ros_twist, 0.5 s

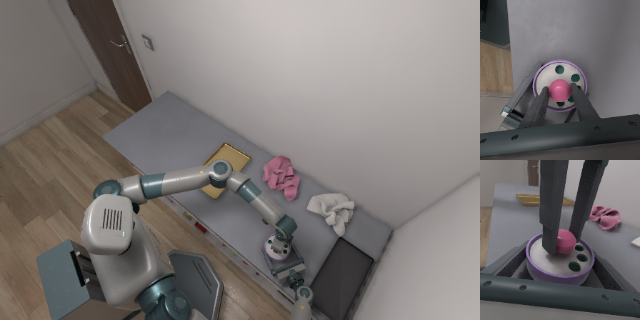R 565 -221 27, 25 92 -31, 97 -26 0, 123. L 562 -232 67, 0 0 -100, 89 45 0, 47. Base. Camera 234 -412 1283, 32 46 -83, 81 -58 -1

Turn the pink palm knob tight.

right_twist: {linear: {x: 0.000, y: 0.000, z: 0.000}, angular: {x: 0.00, y: 0.00, z: 0.00}}
right_gripper: {position: 0.112}
left_twist: {linear: {x: -0.001, y: -0.001, z: 0.000}, angular: {x: -0.01, y: 0.00, z: 0.06}}
left_gripper: {position: 0.060}
cmd_vel: {linear: {x: 0.000, y: 0.000}, angular: {z: 0.000}}
